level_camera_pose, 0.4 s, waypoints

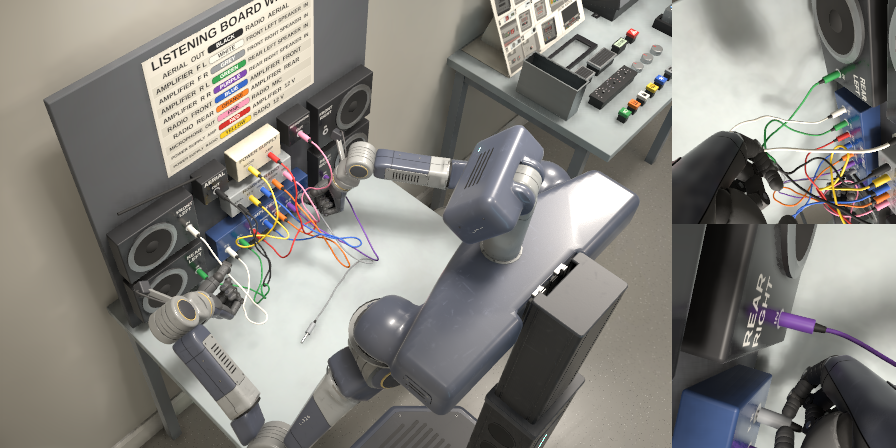R -52 1470 1216, -85 50 -16, 41 82 41, 0, tips 17 38 105, 18 61 108, 6 45 63, -10 41 57, -21 41 51. L -190 1283 878, 47 5 88, 7 -100 2, 13, tips 17 -27 106, 17 -67 108, 6 -44 74, -10 -40 66, -22 -39 60. Base. Camera 1571, 2 79 62, 100 -2 0
R487867554415550484541582541000t500500500i500500500m500500500r500500500l500500500 L453821469547505588507400502013t500500500i500500500m500500500r500500500l500500500 B500500500

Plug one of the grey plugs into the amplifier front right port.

R485866556415550485540582541000t502515492i503483490r499502499l501500500 L452821470547505588507400502013m500500499
